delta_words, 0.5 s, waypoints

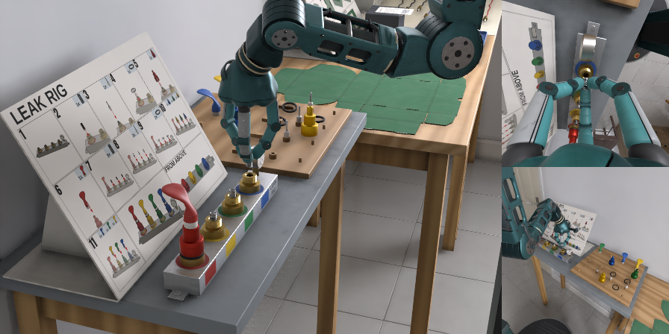R -6 516 1140, 0 100 0, 77 0 -64, 6, tips 0 -11 152, 10 6 152, -10 6 152. Base. Camera 605, 0 43 90, 100 0 0

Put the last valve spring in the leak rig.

R down 13 away 1 close 6t500506497i491496495m510495494 B500500500
